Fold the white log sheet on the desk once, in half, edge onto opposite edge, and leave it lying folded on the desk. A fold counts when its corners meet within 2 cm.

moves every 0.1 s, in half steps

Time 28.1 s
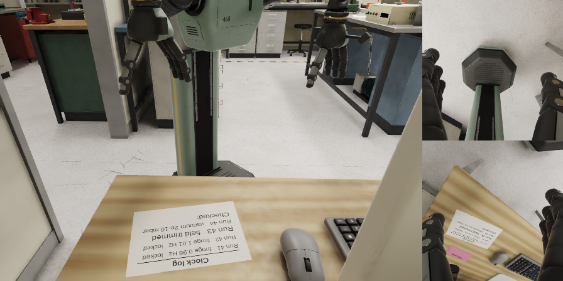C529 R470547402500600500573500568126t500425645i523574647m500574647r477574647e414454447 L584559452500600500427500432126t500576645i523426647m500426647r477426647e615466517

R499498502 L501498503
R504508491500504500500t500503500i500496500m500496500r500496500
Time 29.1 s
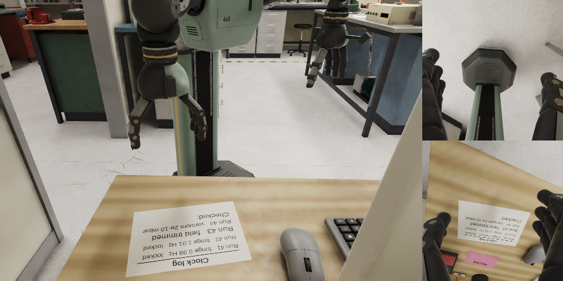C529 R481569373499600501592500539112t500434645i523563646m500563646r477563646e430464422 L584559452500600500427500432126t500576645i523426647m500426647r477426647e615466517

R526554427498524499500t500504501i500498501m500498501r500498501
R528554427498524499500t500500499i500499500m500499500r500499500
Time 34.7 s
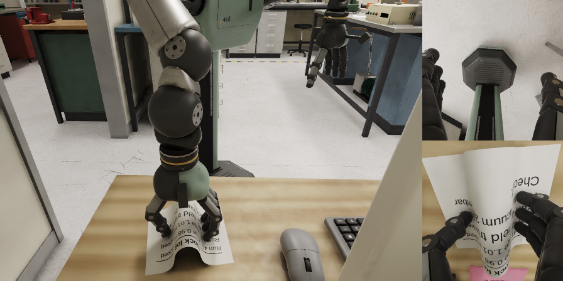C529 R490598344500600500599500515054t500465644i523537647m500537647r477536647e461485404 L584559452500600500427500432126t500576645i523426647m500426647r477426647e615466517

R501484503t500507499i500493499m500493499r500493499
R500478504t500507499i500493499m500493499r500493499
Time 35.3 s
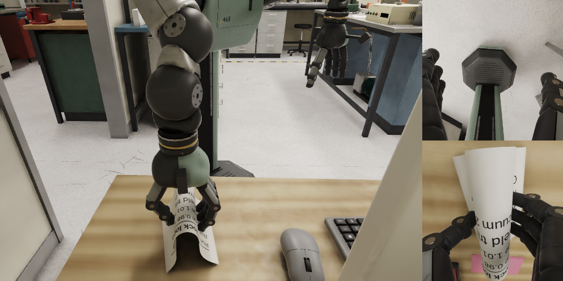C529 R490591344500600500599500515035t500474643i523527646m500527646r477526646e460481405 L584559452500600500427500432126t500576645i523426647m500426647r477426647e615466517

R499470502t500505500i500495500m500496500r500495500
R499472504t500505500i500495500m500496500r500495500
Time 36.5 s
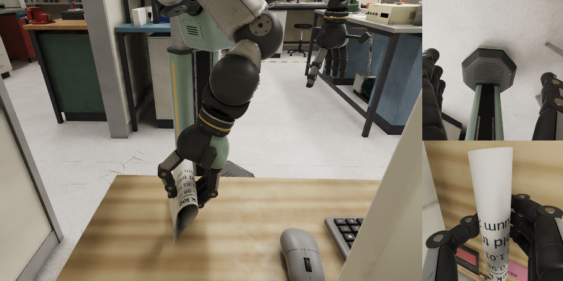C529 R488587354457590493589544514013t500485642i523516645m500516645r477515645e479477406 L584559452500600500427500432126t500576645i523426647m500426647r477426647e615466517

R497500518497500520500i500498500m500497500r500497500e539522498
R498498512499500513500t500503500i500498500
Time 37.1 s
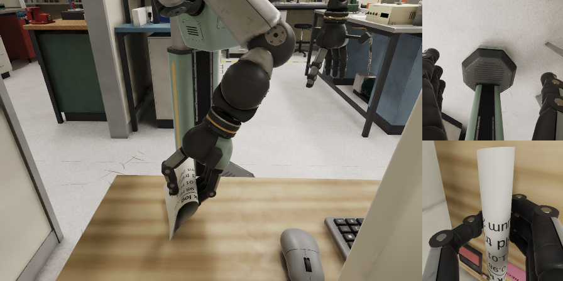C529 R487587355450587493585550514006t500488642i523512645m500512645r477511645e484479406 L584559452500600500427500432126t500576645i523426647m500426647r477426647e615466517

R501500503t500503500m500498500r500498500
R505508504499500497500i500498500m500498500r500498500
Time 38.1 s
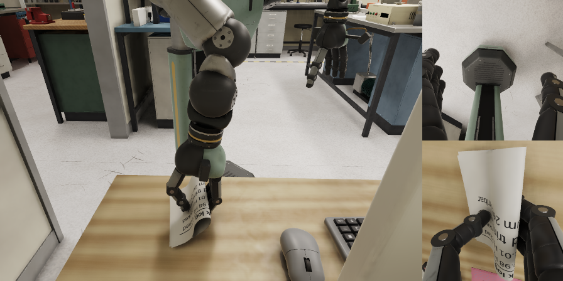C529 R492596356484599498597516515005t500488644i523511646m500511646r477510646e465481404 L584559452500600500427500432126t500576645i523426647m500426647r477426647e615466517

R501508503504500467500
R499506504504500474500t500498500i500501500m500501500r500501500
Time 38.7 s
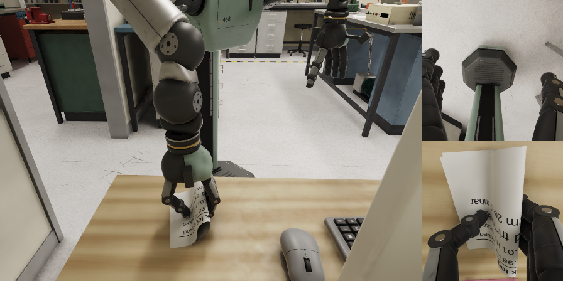C529 R493599356506600501599494516012t500484644i523515646m500515646r477515646e448486406 L584559452500600500427500432126t500576645i523426647m500426647r477426647e615466517

R505498504t500496501i500502500m500502500r500502500
R505498504501500496500t500492501i500505500m500505500r500505500
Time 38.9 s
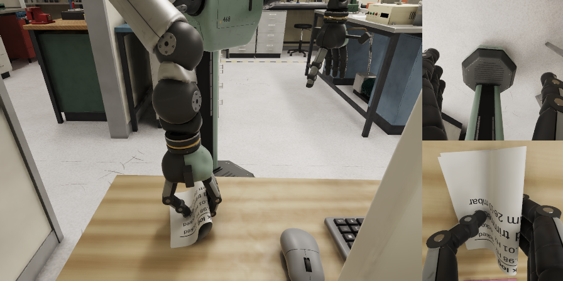C529 R493599356508600501598492516016t500482645i523516646m500516646r477516646e448486406 L584559452500600500427500432126t500576645i523426647m500426647r477426647e615466517

R503498503t500495501i500502500m500502500r500502500
R501498503499500497500t500492500i500505500m500505500r500505500
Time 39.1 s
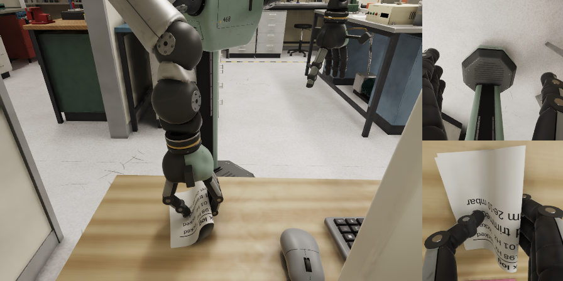C529 R494599356509600502598491516021t500480645i523518646m500518646r477518646e447486406 L584559452500600500427500432126t500576645i523426647m500426647r477426647e615466517

R501498503500500496500i500502500m500502500r500502500
R503498503t500491500i500505500m500505500r500505500
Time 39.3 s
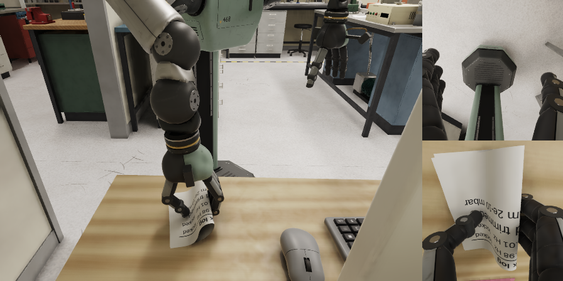C529 R494599356510599502598490516026t500477644i523520647m500520647r477520646e446486406 L584559452500600500427500432126t500576645i523426647m500426647r477426647e615466517

R503496503501500498500t500493501i500502500m500502500r500502500
R503496503501500496500t500491501i500505500m500505500r500505500
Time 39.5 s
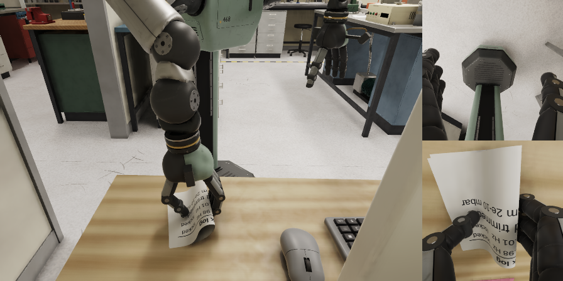C529 R494599357511599502598489516031t500473645i523522647m500522647r477522646e446486406 L584559452500600500427500432126t500576645i523426647m500426647r477426647e615466517

R504496501
R504498501500500496500t500490500i500506500m500506500r500506500
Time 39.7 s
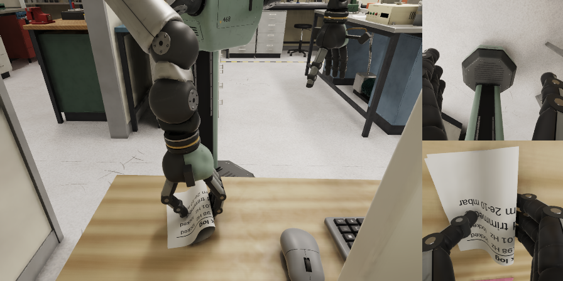C529 R495598356512599502598488516037t500470645i523525647m500525647r477525646e446486406 L584559452500600500427500432126t500576645i523426647m500426647r477426647e615466517

R505498504t500493500i500503500m500503500r500503500
R503498503500500496500t500491500i500505500m500506500r500506500
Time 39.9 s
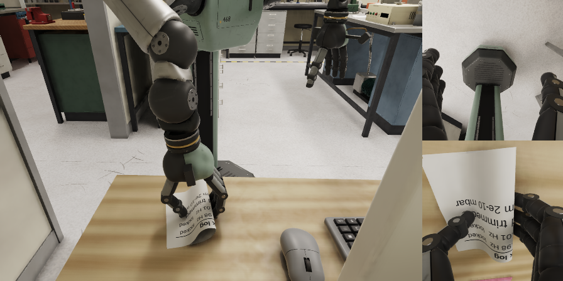C529 R496598357513599502598486516043t500466645i523527647m500527647r477527646e445487407 L584559452500600500427500432126t500576645i523426647m500426647r477426647e615466517

R503498503t500494500m500504500r500504500
R503498503501500496500t500492500i500506500m500506500r500506500
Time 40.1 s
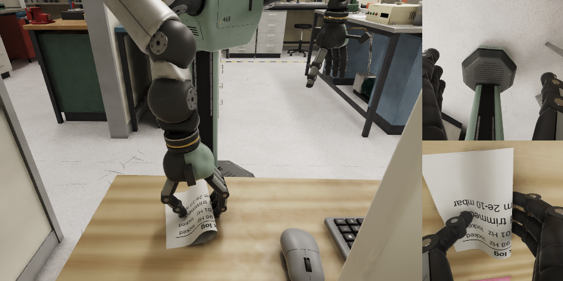C529 R496598357515599502598485516049t500463645i523530647m500530647r477530646e445487407 L584559452500600500427500432126t500576645i523426647m500426647r477426647e615466517

R503498503t500494500
R503498503500502496500t500493500i500505500m500505500r500505500
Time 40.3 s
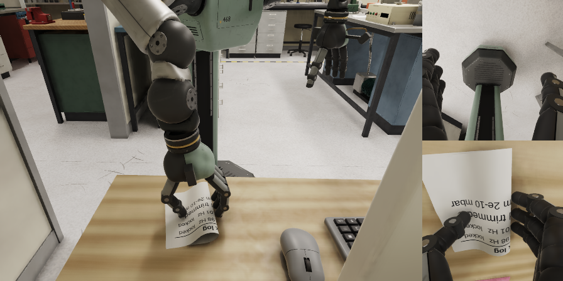C529 R496598357516599503597484516054t500461644i523533647m500533647r477533646e444487407 L584559452500600500427500432126t500576645i523426647m500426647r477426647e615466517

R503496503500502496500i500504500m500504500r500504500
R501496503502500494500t500495500i500504500m500504500r500504500
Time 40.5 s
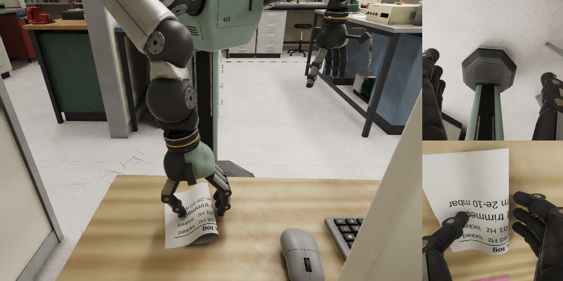C529 R497598357518598503597482515059t500458644i523535647m500535647r477535646e443487407 L584559452500600500427500432126t500576645i523426647m500426647r477426647e615466517

R501496503500500494500
R501496503500500496500t500498501
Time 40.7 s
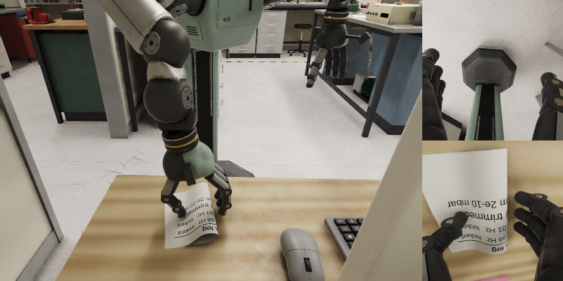C529 R497597357520598503597480515062t500457644i523536647m500536647r477536646e442488407 L584559452500600500427500432126t500576645i523426647m500426647r477426647e615466517

Rt500500501
R501498503t500501501
Rt500502501
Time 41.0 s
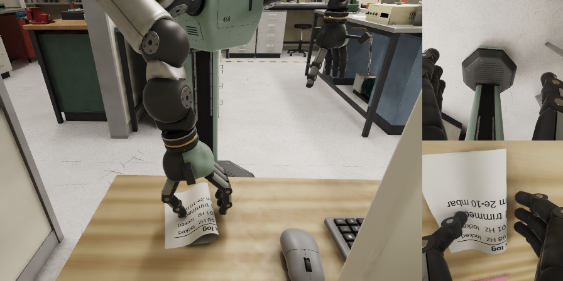C529 R497597357520598503597480515062t500457645i523537647m500537647r477537646e442488407 L584559452500600500427500432126t500576645i523426647m500426647r477426647e615466517

Rt500503500
Rt500504500
R499498502500500496500t500501500i500498500m500498500r500498500
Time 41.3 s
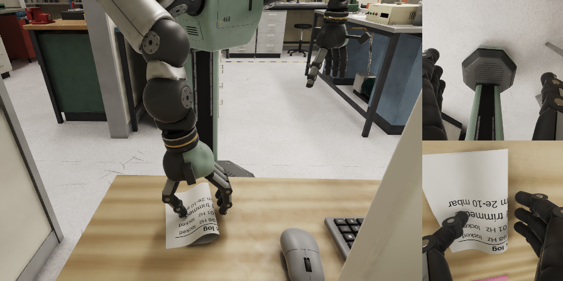C529 R497597357520598503597480515060t500458645i523537647m500537647r477537646e442488407 L584559452500600500427500432126t500576645i523426647m500426647r477426647e615466517

R497492503503500482500t500504500
R493488502505500470500t500505500i500496500m500496500r500495500
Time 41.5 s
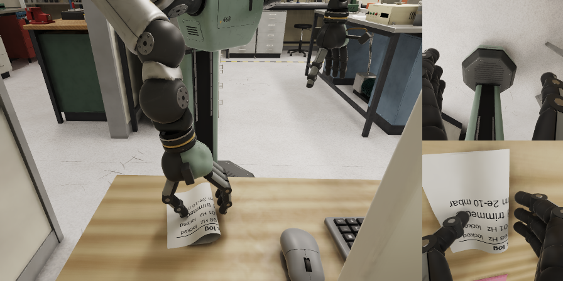C529 R497597357525597504596474515059t500459645i523536647m500536647r477536646e439489408 L584559452500600500427500432126t500576645i523426647m500426647r477426647e615466517

R485490501504500467500i500496500m500496500
R481492499504500474500t500505500i500495500m500495500r500495500
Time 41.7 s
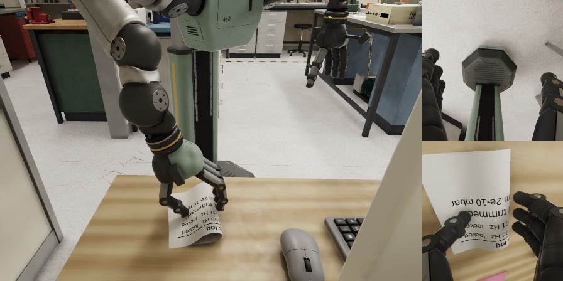C529 R496596357537593506592463514054t500462645i523534647m500534647r477533646e432492411 L584559452500600500427500432126t500576645i523426647m500426647r477426647e615466517

R485496499503500482500t500505500i500495500m500495500r500495500
R493498502t500505500i500495500m500495500r500495500
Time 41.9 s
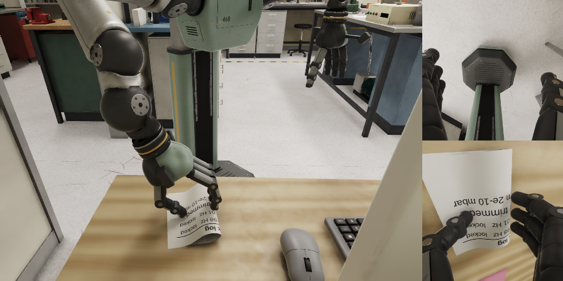C529 R494596356544590507589456514049t500465645i523531647m500531647r477531646e429495412 L584559452500600500427500432126t500576645i523426647m500426647r477426647e615466517

R497500503499500502500t500505500
R499502504499500508500t500502500i500499500m500499500r500499500
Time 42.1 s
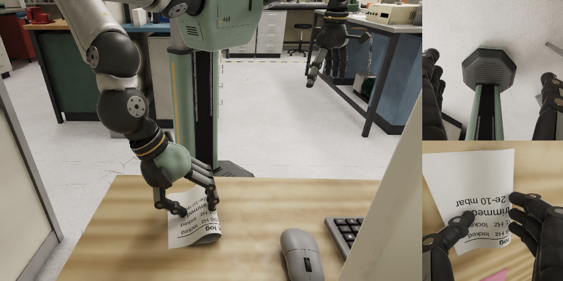C529 R494596356543590507589456514043t500468645i523529647m500529647r477528646e428495412 L584559452500600500427500432126t500576645i523426647m500426647r477426647e615466517

R503502503498500516500t500506499i500497500m500497500r500497500
R505504504494500526500t500501500i500499500m500499500r500499500
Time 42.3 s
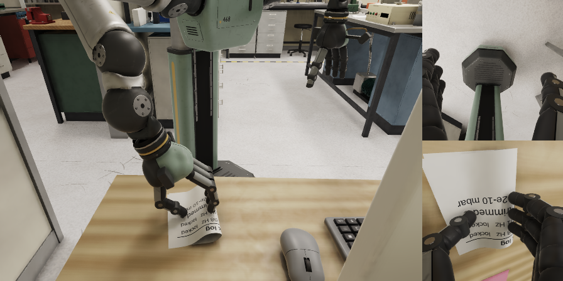C529 R494597356538592506591461514041t500469645i523528647m500528647r477528646e431493411 L584559452500600500427500432126t500576645i523426647m500426647r477426647e615466517

R509506504494500532500t500501500r500500501
R511506504495500535500r500501500
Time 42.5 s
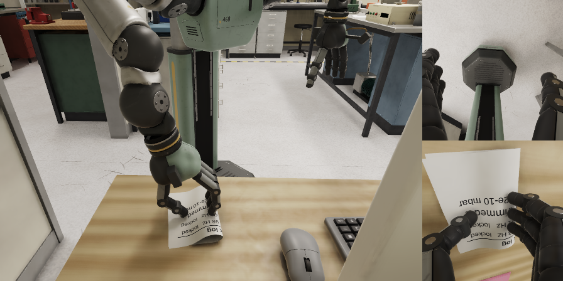C529 R495597356527596504595473515039t500471645i523527647m500527647r477527647e437490409 L584559452500600500427500432126t500576645i523426647m500426647r477426647e615466517

R510508506495500536500
R510510506495500536500
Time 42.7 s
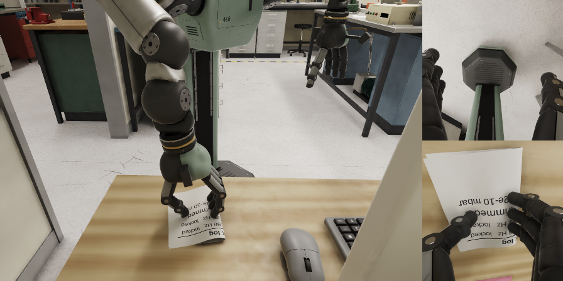C529 R495598357514599502598486515039t500470645i523527647m500527647r477528647e445486407 L584559452500600500427500432126t500576645i523426647m500426647r477426647e615466517

R509510505495500530500
R507510505495500524500
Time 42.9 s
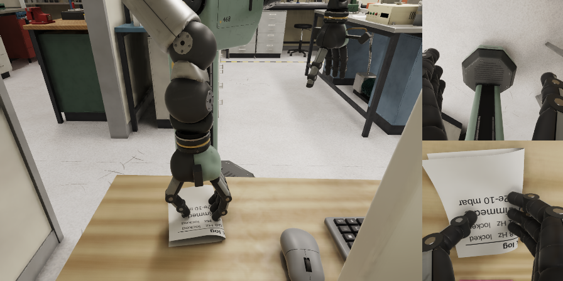C529 R496599357501600500599499515039t500470645i523527647m500527647r477528647e454484405 L584559452500600500427500432126t500576645i523426647m500426647r477426647e615466517

Rt500501500
R497506503500500504500
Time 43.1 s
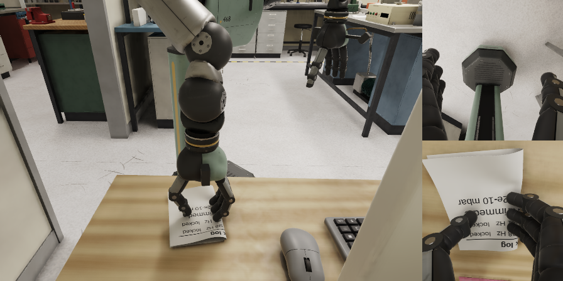C529 R497599357496600499599504516038t500470645i523526646m500526646r477527646e458484404 L584559452500600500427500432126t500576645i523426647m500426647r477426647e615466517

Ri500502501m500502501
Rm500503501
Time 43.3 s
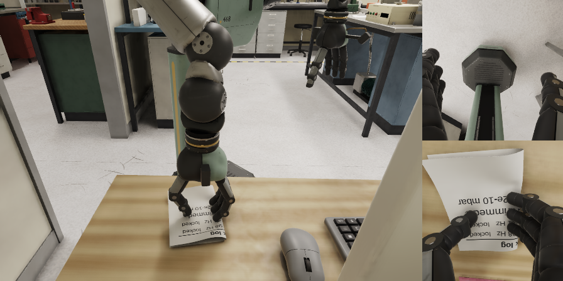C529 R497599357496600499599504516038t500471645i523526646m500526646r477527646e458484404 L584559452500600500427500431126t500576645i523426647m500426647r477426647e615466516

R497500503i500503501
R499480504
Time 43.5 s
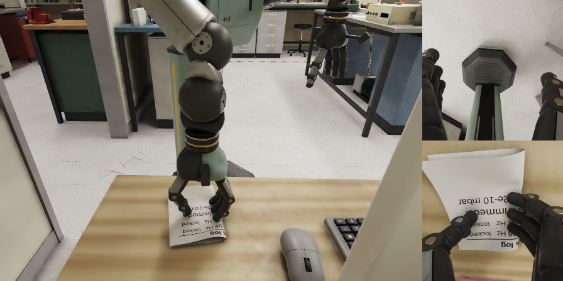C529 R497599357496600499599504516038t500471645i523527646m500527646r477527646e458484404 L584559452500600500427500431126t500576645i523426647m500426647r477426647e615466516

R506458507498500506500r500501501
R520446521498500510500i500501500
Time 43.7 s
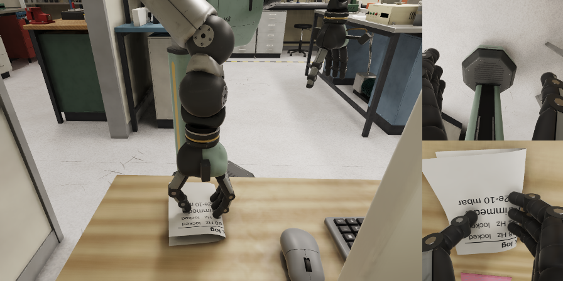C529 R497595357495600499599506515040t500471645i523529647m500528647r477528647e458481405 L584559452500600500427500432126t500576645i523426647m500426647r477426647e615467517

R527450536499500513500i500499500m500499500
R516472547499500515500r500499500
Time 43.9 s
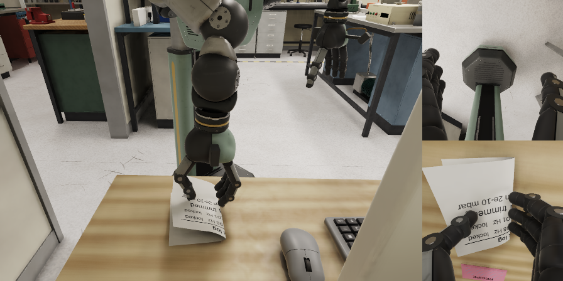C529 R500590361490599499598510515040t500471645i523529647m500529647r477528647e461477406 L584559452500600500427500432126t500576645i523426647m500426647r477426647e615466517

R498498551496500516500
R482520536
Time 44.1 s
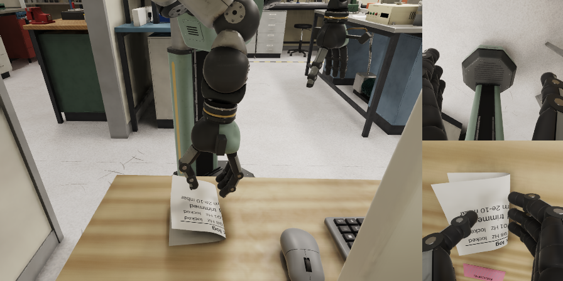C529 R500590366484599497597516515039t500471645i523528647m500528647r477528647e462476406 L584559452500600500427500432126t500576645i523426647m500426647r477426647e615466517

R476532519
R482536508502500501500
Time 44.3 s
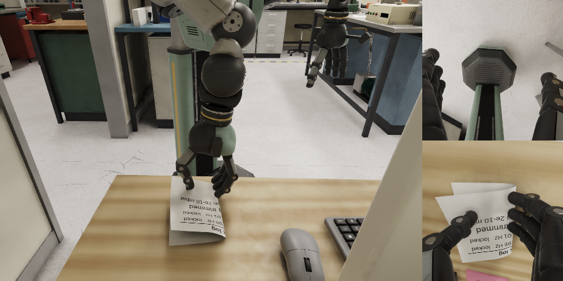C529 R497593368483598497597517515039t500471645i523528647m500528647r477528647e461477406 L584559452500600500427500432126t500576645i523426647m500426647r477426647e615466517

R493532502
R499524504
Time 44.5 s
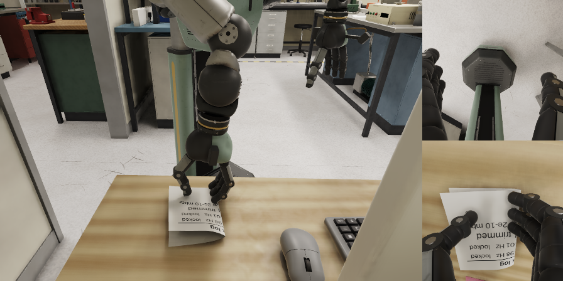C529 R496597368483598498597517515039t500471645i523528647m500528647r477528647e462479405 L584559452500600500427500432126t500576645i523426647m500426647r477426647e615466517

R500514504
Rm500501500r500501500
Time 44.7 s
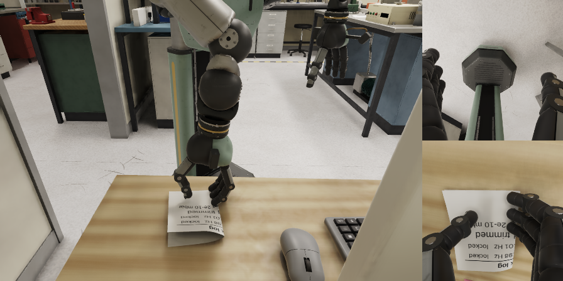C529 R497598368483599497597517515037t500471645i523526646m500526646r477526646e462480405 L584559452500600500427500432126t500576645i523426647m500426647r477426647e615466517

hold
Ri500502500m500503500r500503500
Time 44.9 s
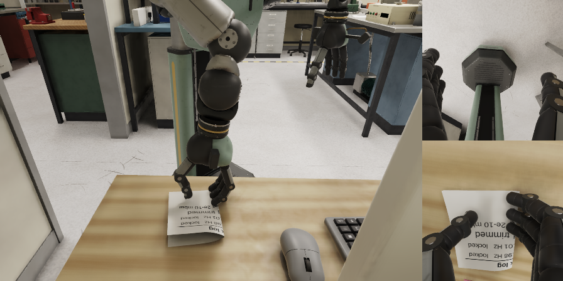C529 R497598368483599497597517515037t500471645i523526646m500526646r477525646e462480405 L584559452500600500427500432126t500576645i523426647m500426647r477426647e615466517

R497506503
Ri500503501r500504501
R497498503m500504501
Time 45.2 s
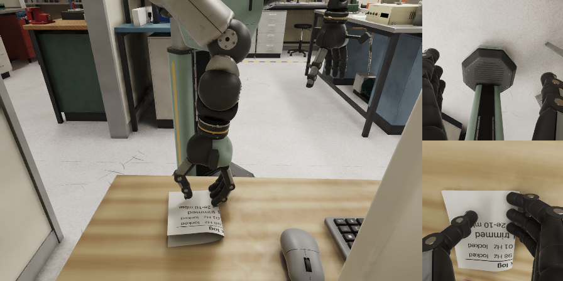C529 R497599368484599497597517515037t500471645i523526646m500526646r477526646e462480405 L584559452500600500427500432126t500576645i523426647m500426647r477426647e615466516

R499476504499502502500i500503501r500505501
R506460496i500503501m500503501r500504501
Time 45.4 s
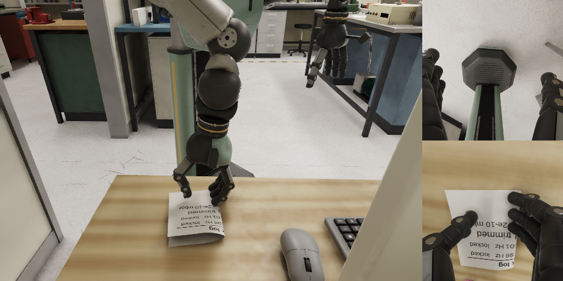C529 R496597368483599497597517515040t500471645i523528647m500529646r477528647e461479405 L584559452500600500427500432126t500576645i523426647m500426647r477426647e615467516

R516456476500502500500i500501500m500500501r500501500
R518468458500504500500i500499500m500499500r500498500
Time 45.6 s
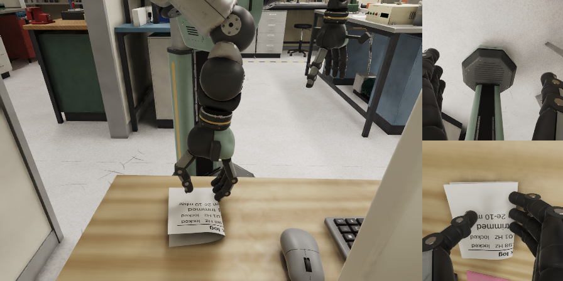C529 R498592365483599497598517514041t500471645i523529647m500530647r477530647e462477406 L584559452500600500427500432126t500576645i523426647m500426647r477426647e615466517

R516486442499506502500m500498500
R511498432
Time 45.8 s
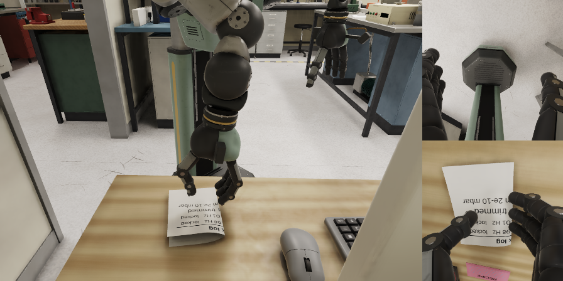C529 R500590359483598498598517512040t500471645i523529647m500529647r477529647e468478405 L584559452500600500427500431126t500576645i523426647m500426647r477426647e615466517

R507504432500502500500
R498510444
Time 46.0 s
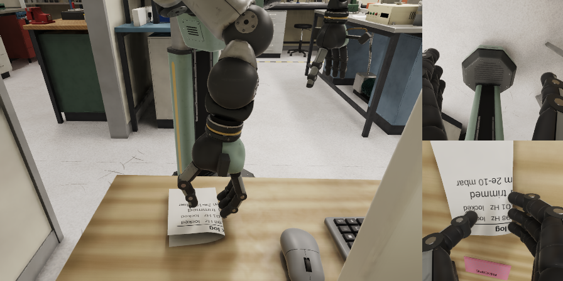C529 R501591351483598499598518511039t500471645i523528647m500528647r477528647e473481404 L584559452500600500427500432126t500576645i523426647m500426647r477426647e615466517

R491518467
R489524485
